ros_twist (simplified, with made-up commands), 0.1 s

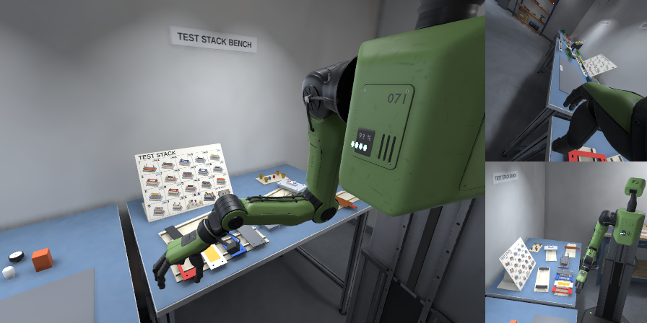R 415 -229 92, 14 -8 -99, 99 -8 15, 69, tips 15 5 124, 24 88 126, 7 89 126, -10 40 66. Base. Camera 407 230 559, -31 -89 -32, -95 32 1

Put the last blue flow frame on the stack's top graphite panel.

twist: {linear: {x: -0.156, y: -0.169, z: -0.060}, angular: {x: -0.12, y: -0.19, z: 0.16}}
gripper: {position: 0.069}
thumb: {thumb_x: 0.000, thumb_y: 0.000, thumb_z: 0.000}
index: {index_x: 0.000, index_y: 0.000, index_z: 0.000}
middle: {middle_x: 0.000, middle_y: 0.000, middle_z: 0.000}
ring: {ring_x: 0.000, ring_y: 0.000, ring_z: 0.000}
cmd_vel: {linear: {x: 0.000, y: 0.000}, angular: {z: 0.00}}
